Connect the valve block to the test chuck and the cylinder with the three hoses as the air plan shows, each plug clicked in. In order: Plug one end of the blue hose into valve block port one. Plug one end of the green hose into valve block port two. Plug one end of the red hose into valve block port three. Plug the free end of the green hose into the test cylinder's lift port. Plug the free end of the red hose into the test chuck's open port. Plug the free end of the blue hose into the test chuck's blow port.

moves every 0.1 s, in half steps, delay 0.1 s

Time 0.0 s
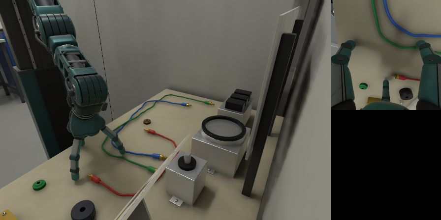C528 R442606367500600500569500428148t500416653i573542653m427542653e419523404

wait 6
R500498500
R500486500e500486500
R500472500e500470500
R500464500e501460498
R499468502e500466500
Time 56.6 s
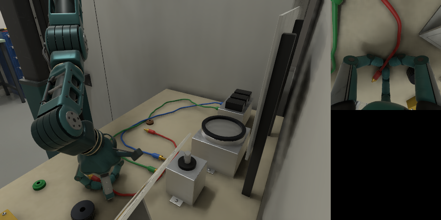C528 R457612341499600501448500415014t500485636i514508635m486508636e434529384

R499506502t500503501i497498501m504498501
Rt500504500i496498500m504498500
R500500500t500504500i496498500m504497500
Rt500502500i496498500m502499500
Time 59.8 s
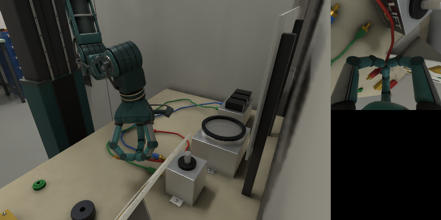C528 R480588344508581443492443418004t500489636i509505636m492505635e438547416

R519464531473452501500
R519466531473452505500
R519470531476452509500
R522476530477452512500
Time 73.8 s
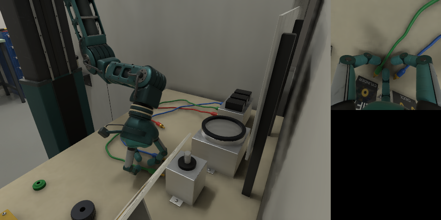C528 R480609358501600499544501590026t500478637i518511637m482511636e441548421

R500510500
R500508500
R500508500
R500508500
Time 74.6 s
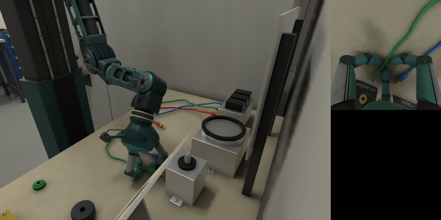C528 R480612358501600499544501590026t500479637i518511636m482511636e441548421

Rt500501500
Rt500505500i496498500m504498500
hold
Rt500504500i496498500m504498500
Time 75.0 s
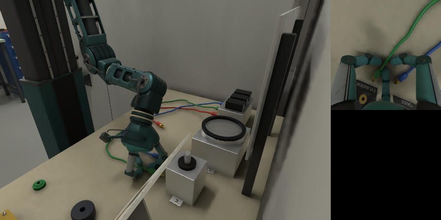C528 R480612358501600499544501590019t500483636i516509636m484509636e441548421

Rt500504500i496498500m504498500
R499504502m504498500
Rt500504500i496498500m504498500
Rt500504501i497498501m504498501
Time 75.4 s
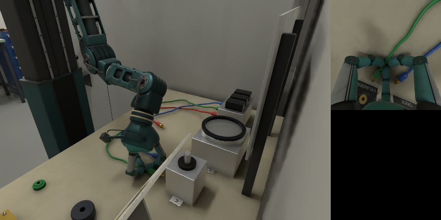C528 R480612358501600498544501590011t500487636i512507636m488507636e441548421

Rt500504500i496498500m504498500
R499506502t500505500i496498500m505497500
Rt500500499i497498499m501499499
R501500498500500500500t500507495i491495494m509495493
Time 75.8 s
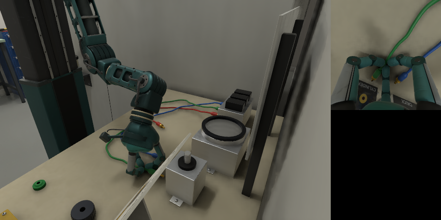C528 R480612358501600498544501590008t500488638i511507637m489506638e441548421

Rt500513490i484491486m516491486
Rt500517487i480488481m521488481
R500500500
Rm519489483
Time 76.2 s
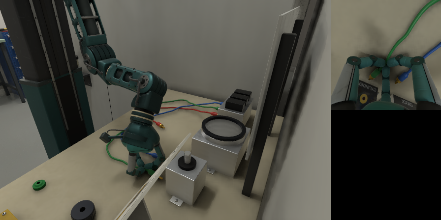C528 R480612357501600498544501590005t500490636i510506636m491505636e441548421

hold
hold
hold
R500500500
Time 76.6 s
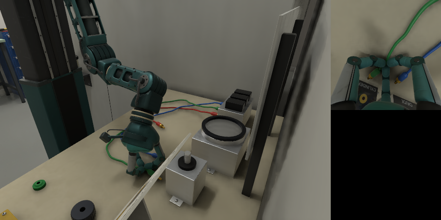C528 R480612357501600498544501590005t500490636i510506636m491505636e441548421

hold
hold
hold
hold
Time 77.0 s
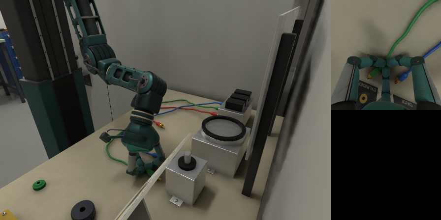C528 R480612357501600498544501590005t500490636i510506636m491505636e441548421

hold
hold
hold
hold
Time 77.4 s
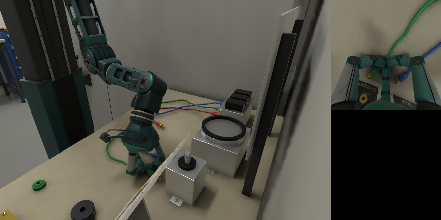C528 R480612357501600498544501590005t500490636i510506636m491505636e441548421

hold
hold
hold
hold
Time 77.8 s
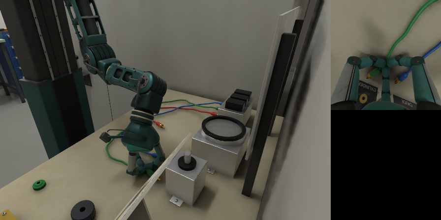C528 R480612357501600498544501590005t500490636i510506636m491505636e441548421

hold
hold
hold
hold
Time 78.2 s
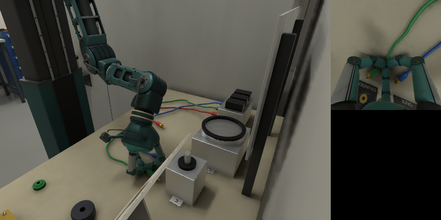C528 R480612357501600498544501590004t500490636i510506636m491505636e441548421

R500494500
R500488500
R499482502
R499480502
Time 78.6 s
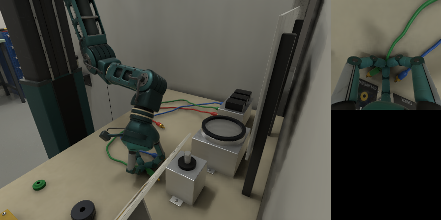C528 R480610357501600498544501590004t500490636i510506636m491505636e441548421

R501472503
R505468504498498499500
R511470509497496497500
R516478514497494497500
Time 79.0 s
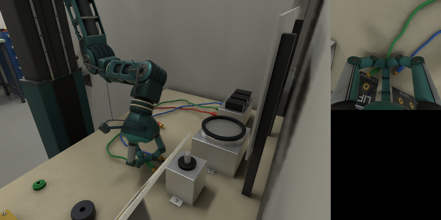C528 R481603359503600497543502590004t500490636i510506636m491505636e440548422

R517492510497496497500
R519504506497496497500
R514508502
R510506498
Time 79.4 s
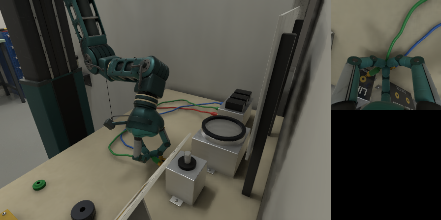C528 R485603360505600495540502592004t500490636i510506636m491505636e440548423

R506504496
R503502497
hold
hold
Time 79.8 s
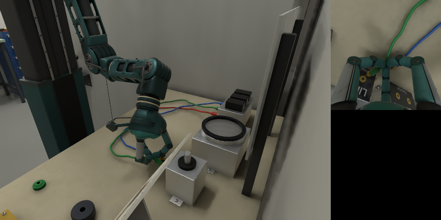C528 R486604360505600495540502592004t500490636i510506636m491505636e441548423

hold
R499500497500498500500
R498498495499494502500
R500496491501492503500
R501494489502490501500
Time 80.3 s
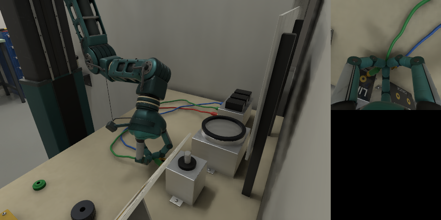C528 R486603359504600495538503593004t500490636i510506636m491505636e441548422

R501496489502490501500
R498496490501488503500
R498496490501488503500
R501498489499486502500
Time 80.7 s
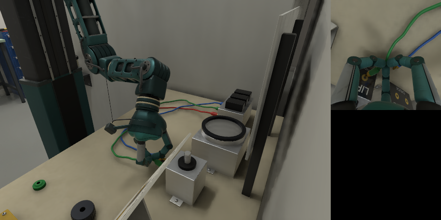C528 R486603357503600497531502595004t500490636i510506636m491505636e442548421

R501498489502486501500
R501500492502490501500
R504502495500494500500
R505504498500496500500
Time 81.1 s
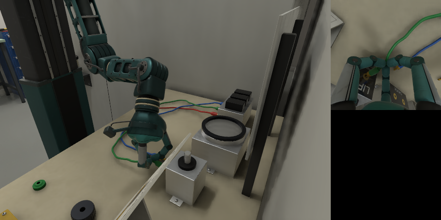C528 R486602355502600498522501598004t500490636i510506636m491505636e442547420

R509504500
R509506500
R509506500
R507506499
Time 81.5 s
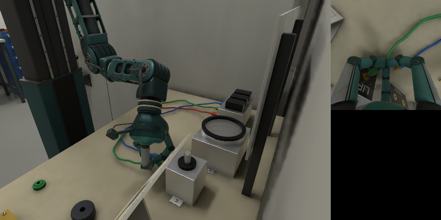C528 R487604355502600498520501598004t500490636i510506636m491505636e443547419

R508504497
R509500495
R510496492
R511494490
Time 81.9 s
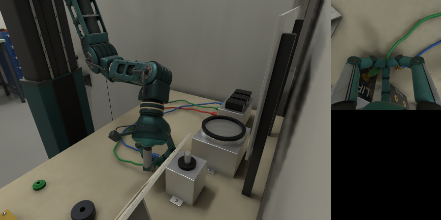C528 R488604354502600498521501598004t500490636i510506636m491505636e444546418

R512494488
R510496492
hold
hold
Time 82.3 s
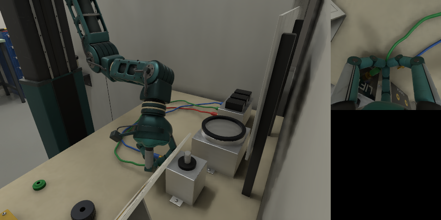C528 R489604353502600499521501598004t500490636i510506636m491505636e445545417

hold
R512498492497500497500
R516498490496500494500
R519498487494500493500
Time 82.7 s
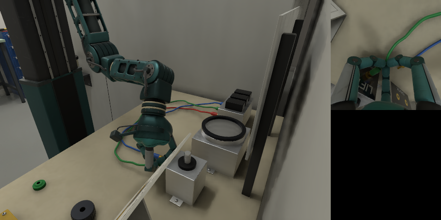C528 R490604353503600498521502598004t500491636i510506636m491505636e445546418

R523496484494500493500
R527496484496498494500
R530496483496498494500
R531494481
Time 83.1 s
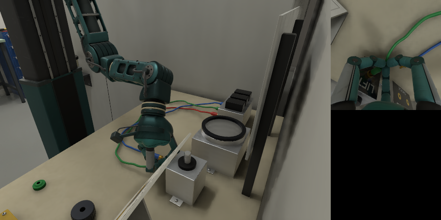C528 R491604352506600496521503598004t500490636i510506636m492505636e445545417

R528494482
R528494482
hold
hold
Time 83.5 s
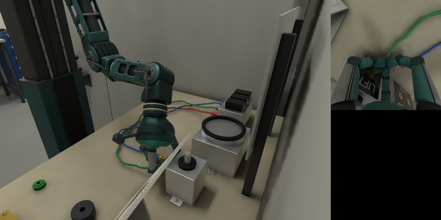C528 R492604352506600495521503598004t500491636i510506636m492505636e446545417

hold
R519494487
R510492493
R503492499
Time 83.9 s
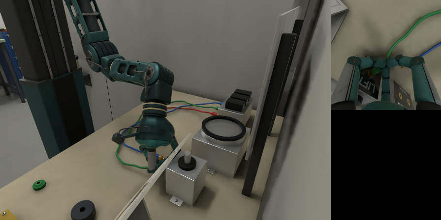C528 R491604352507600495521504598004t500491636i510506636m492505636e444546418

R497494503
R495496502
R494496504
hold
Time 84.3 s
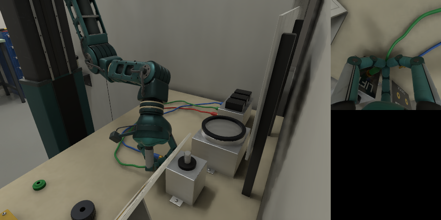C528 R490604353508600494520504598004t500490636i510505636m491505636e442547420

R497498503
hold
hold
R502498501t500512490i483490484m517490485
R504498502t500504495i492495492m507496493
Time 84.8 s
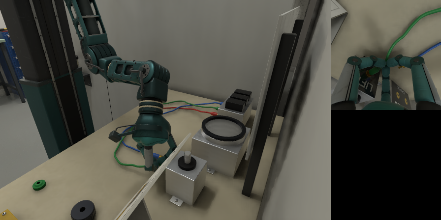C528 R490604353508600494520504598004t500490636i509505636m491505636e442547420

R504496502t500494499i503502498m496502499
R502492501t500497500i502501500m497502500
R500484500t500492501i507504501m492505501
R498478504t500496502i505503502m495503502
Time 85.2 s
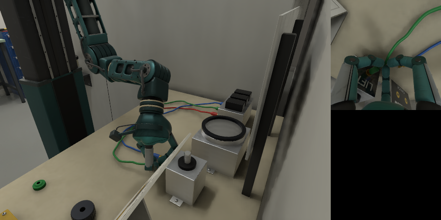C528 R491602353508600494520504598010t500486636i511507635m489507635e442547420

R496468514502502501500t500492501i507504501m493504501
R495462531502504501500t500489500i510506500m491505500
R492464560501506503500m491505500
R492472589501506503500t500494500
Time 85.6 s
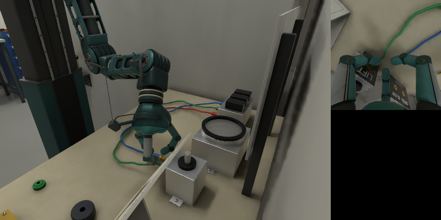C528 R490596356508600495522503598028t500477637i519511636m481511636e442548422

R492484604501508503500t500498500
R491494606503508503500
R492502604504506502500
R490508603504506502500
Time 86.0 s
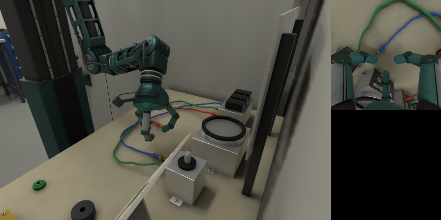C528 R488592380505600495527504596041t500471637i525514636m475514636e434552434

R491512601504506502500
R493516602503506503500
R493524602503508503500
R492532600504508502500
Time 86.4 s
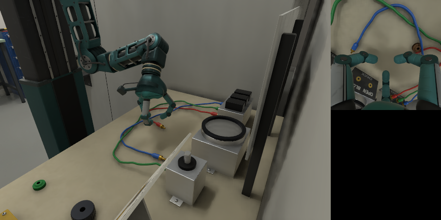C528 R486595402504600495532503595041t500471637i525514636m475514636e427553440

R495536583504506502500
R497534565504504502500
R497532540504504502500
R498528523
